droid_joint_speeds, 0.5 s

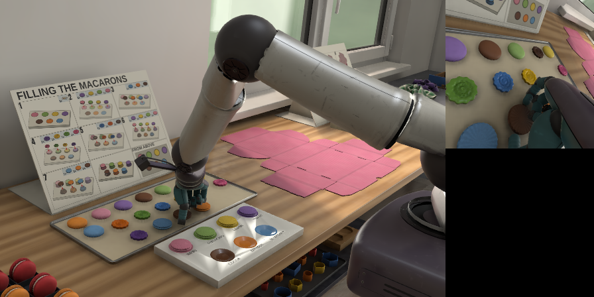R joints -27 70 -35 84 -7 15 75, 645 -47 3, 0 0 -100, 63 -78 0, 31, tips 16 15 108, 16 79 108, 6 44 74, -9 40 66, -22 40 59. Torso joints 730. Camera -111 797 599, 57 -74 -34, -77 -63 7

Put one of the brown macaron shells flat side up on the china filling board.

[0.00, 0.00, 0.00, 0.00, 0.00, 0.00, 0.00, 0.73, 0.001, 0.007, -0.002, 0.000, -0.009, 0.000, 0.002, 0.000, 0.001, 0.000, 0.000, 0.000, 0.000, 0.000, 0.000, 0.000]
